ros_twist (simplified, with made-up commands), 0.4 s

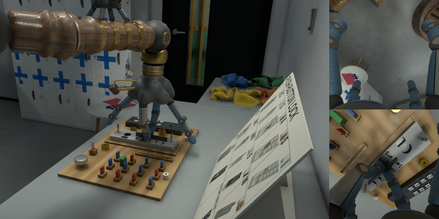R 751 -12 48, -5 1 -100, 26 97 0, 2, tips 0 -11 179, 133 0 167, 0 11 179, -134 0 167. L 489 543 284, 0 0 -100, 0 -100 0, 195, tips 0 110 179, 110 0 179, 0 -110 179, -110 0 179. Camera 839 -767 402, -5 94 -34, 100 7 3

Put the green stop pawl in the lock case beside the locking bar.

right_twist: {linear: {x: 0.000, y: 0.000, z: 0.000}, angular: {x: 0.00, y: 0.00, z: 0.00}}
right_gripper: {position: 0.020}
right_thumb: {thumb_x: 0.000, thumb_y: -0.025, thumb_z: 0.000}
right_index: {index_x: 0.020, index_y: 0.000, index_z: -0.012}
right_middle: {middle_x: 0.000, middle_y: 0.027, middle_z: 0.000}
right_ring: {ring_x: -0.018, ring_y: 0.000, ring_z: -0.015}
left_twist: {linear: {x: 0.000, y: 0.000, z: 0.000}, angular: {x: 0.00, y: 0.00, z: 0.00}}
left_gripper: {position: 0.195}
left_thumb: {thumb_x: 0.000, thumb_y: 0.000, thumb_z: 0.000}
left_index: {index_x: 0.000, index_y: 0.000, index_z: 0.000}
left_middle: {middle_x: 0.000, middle_y: 0.000, middle_z: 0.000}
left_ring: {ring_x: 0.000, ring_y: 0.000, ring_z: 0.000}
